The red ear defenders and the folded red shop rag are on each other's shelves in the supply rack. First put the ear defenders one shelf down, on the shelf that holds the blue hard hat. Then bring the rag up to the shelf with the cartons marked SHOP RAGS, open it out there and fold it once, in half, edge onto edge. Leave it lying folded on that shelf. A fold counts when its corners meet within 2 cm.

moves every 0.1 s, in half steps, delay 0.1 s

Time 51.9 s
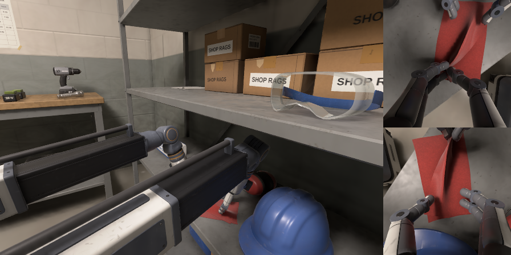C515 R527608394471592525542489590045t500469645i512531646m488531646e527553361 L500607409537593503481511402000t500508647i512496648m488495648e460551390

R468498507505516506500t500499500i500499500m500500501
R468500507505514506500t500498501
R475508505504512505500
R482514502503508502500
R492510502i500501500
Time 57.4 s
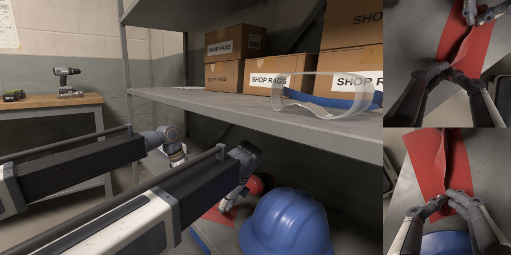C515 R528611390479594527558490581000t500490646i512507648m488508648e523555356 L500607409537593503481511402000t500508647i512496648m488495648e460551390

hold
hold
hold
R498488499
R498478499
R498472499
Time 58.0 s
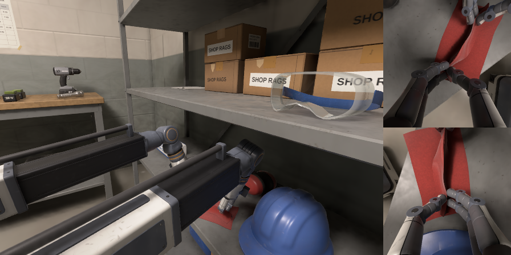C515 R528609390479594526558490581000t500490647i512507648m488506648e523553356 L501607409537593503481511402000t500508647i512496648m488495648e460551390

R498474499
R498482499
R498490499
hold
hold
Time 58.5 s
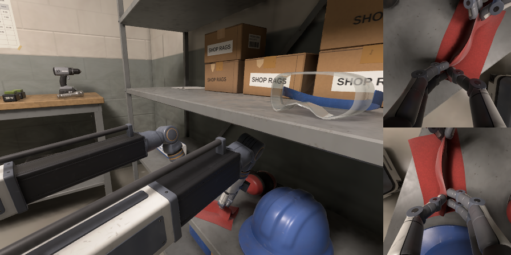C515 R527605390479594527558490581000t500490647i512507648m488506648e523550356 L501607409537593503481511402000t500508647i512496648m488495648e460551390

hold
R498490499509500494500 L497490501508514496500
R497484498517500490500 L497482501518530491500
R492476497522500486500 L492476502524538490500
R492474497523502484500 L491474503525540488500
R487470498524504483500 L487470505528542488500
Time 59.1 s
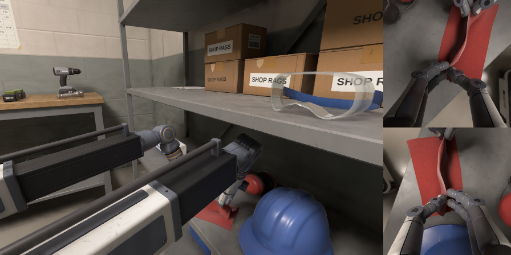C515 R527602390486592538557476579000t500490647i512507648m488506648e517549348 L500604410543590506462524411000t500508647i512496648m488495648e455549388

R481466499524504480500 L480466508528540488500
R462460503518508478500i500489495 L464460514524532487500
R445456506509512480500t500513494 L447456520516526487500
R428456509505514482500 L434456525510518490500
R419462512503516485500 L426460526507512493500
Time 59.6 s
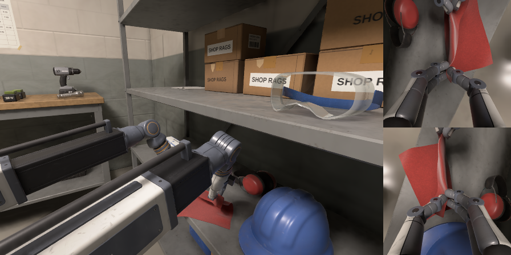C515 R518593392505586551556455569000t500492646i512504647m488505648e496544341 L492594413555583509442546433000t500508647i512496648m488495648e440545390

R413464513503516492500 L421464526506510495500
R413464513502514497500 L420466525504508498500
R413464510499514502500 L419464522503508502500
R409464508495514507500 L417464518501510506500
R409464505493514510500 L417464518494512508500
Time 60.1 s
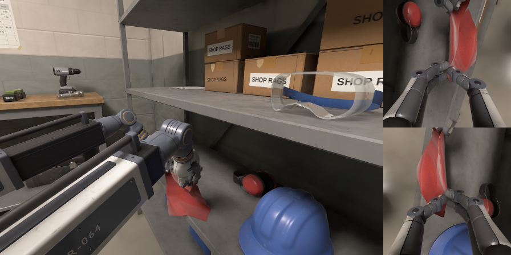C515 R495584395515585551563452561000t500492646i512503646m488505648e473538343 L472585419558581507437550440000t500508647i512496648m488495648e421538394

R409464505489512512500 L417464518489512512500
R410466503484512513500 L418466516486512517500
R414470501481512514500 L420468513485512519500
R430476500482510512500 L434474510486510517500
R448482501486508510500 L451480507488506514500
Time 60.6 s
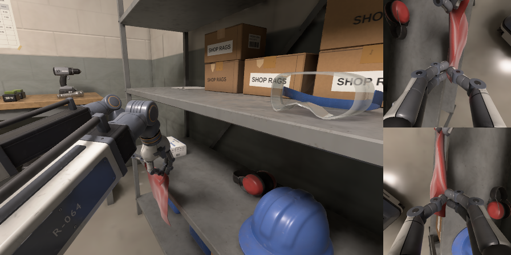C515 R471576396511591539574466558000t500492646i512503646m488505648e458529350 L451577422548587493426536444000t500508647i512496648m488495648e411528406

R472488498 L473490503492502509500
R491494496496502502500 L489496502
hold
hold
hold
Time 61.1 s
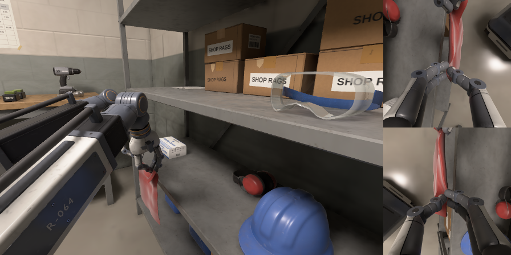C515 R466574396509593535577471557000t500492646i512503646m488505648e456527352 L447576423544589488423530444000t500508647i512496648m488495648e410527408

hold
hold
hold
hold
hold
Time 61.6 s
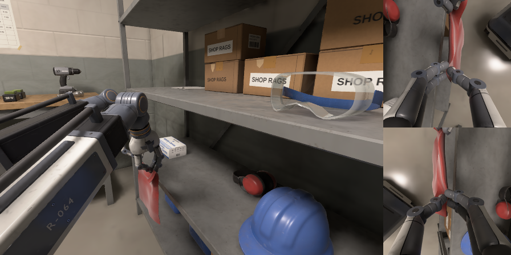C515 R466574396509593535577471557000t500492646i512503646m488505648e456527352 L447576423544589488423530444000t500508647i512496648m488495648e410527408

hold
hold
hold
hold
hold
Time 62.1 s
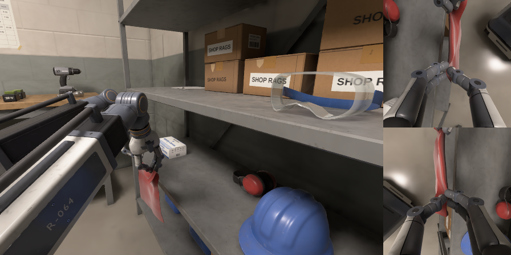C515 R466574396509593535577471557000t500492646i512503646m488505648e456527352 L447576423544589488423530444000t500508647i512496648m488495648e410527408

hold
hold
hold
hold
L497496501
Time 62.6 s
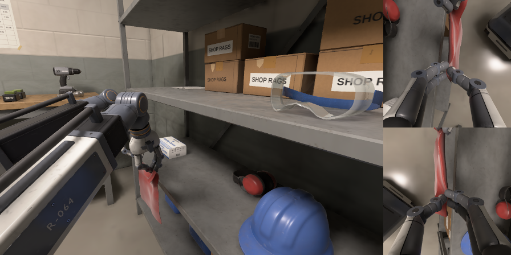C515 R466574396509593535577471557000t500492646i512503646m488505648e456527352 L447576423544589488423530444000t500508647i512496648m488495648e410527408

R501492498 L497490501
R501486498e501488503 L497484501e501486503
R502478497e503480502 L499478502e502480501
R502472497e503474502 L499472502e502472504
R502468497e504470501 L497466501e502468501
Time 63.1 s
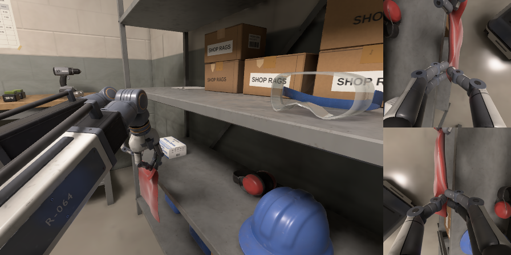C515 R466571396509593535577471557000t500492646i512503646m488505648e456523352 L447572423544589488423530444000t500508647i512496648m488495648e410522408

R502460497e503462502 L497458501e501460503
R502454497e503456502 L497454501e501456503
R502446497e503450502 L497446501e501450503
R502444497e502446504 L497442501e501446503
R502444497e502448504 L499444502e502446504
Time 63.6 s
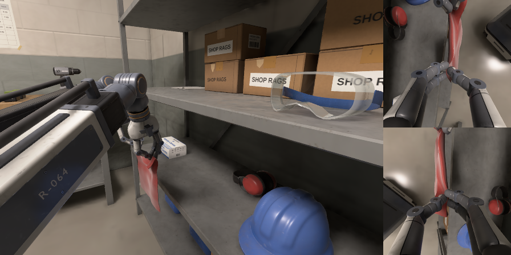C515 R466559396509593535577471557000t500492646i512503646m488505648e456510352 L446561423544589488423530444000t500508647i512496648m488495648e410510408

R501448498e503450502 L499448502e502450504
R501454498e502454501 L497452501e502454501
R502452497e502454501 L497452501e501454503
R502452497e502454501 L497452501e501454503
R502450497e502452501 L497448501e501450503
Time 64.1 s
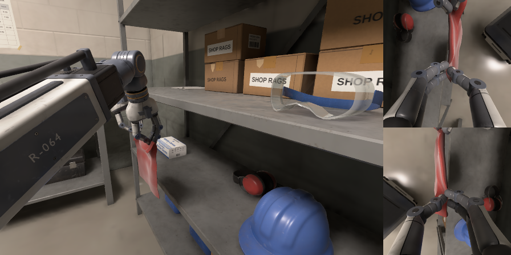C515 R466546396509593535577471557000t500492646i512503646m488505648e456498352 L446548423544589488423530444000t500508647i512496648m488495648e410497408

R502450497e502452501 L497448501e501452503
R502450497e502452501 L499450502e502452504
R502452497e502454501 L499452502e502452504
R501452498e502454501 L497450501e502452501
R501458498e502458501 L497456501e501458503
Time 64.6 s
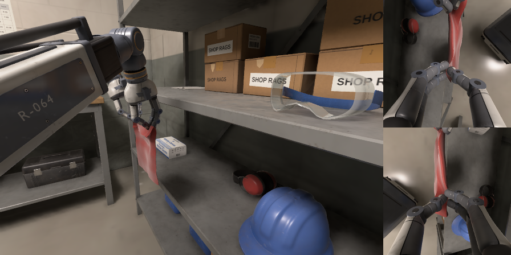C515 R466533396509593535577471557000t500492646i512503646m488505648e456485352 L447535423544589488423530444000t500508647i512496648m488495648e410485408

R502456497e502458501 L497456501e501456503
R502452497e502454501 L497452501e501454503
R501452496e502454501 L498452499e501454503
R501452496e502454501 L497452501e501454503
R502452497e502454501 L499450502e502452504
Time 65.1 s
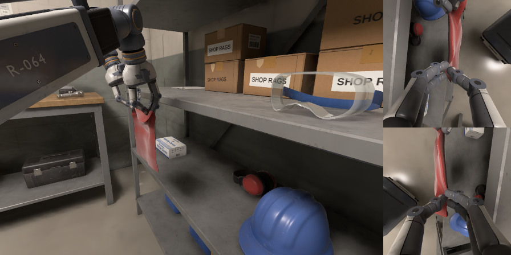C515 R466522396509593535577471557000t500492646i512503646m488505648e456473352 L446523423544589488423530444000t500508647i512496648m488495648e410473408

R502450497e503452502 L499448502e502450504
R502450497e503452502 L497448501e501452503
R501450498e503452502 L497450501e501452503
R501452498e503454502 L497450501e501452503
R502454497e502454501 L497452501e502454501
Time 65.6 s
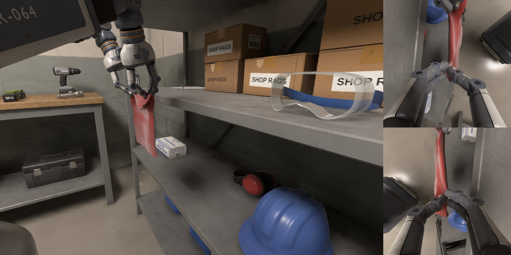C515 R466510396509593535577471557000t500492646i512503646m488505648e456463352 L447512423544589488423530444000t500508647i512496648m488495648e410463408

R502454497e502456501 L498452499e502454501
R502452497e502452501 L498450499e501452503
R501450496e502452501 L497450501e501452503
R501450496e502452501 L497450501e502452504
R501452498e503454502 L497452501e502454504
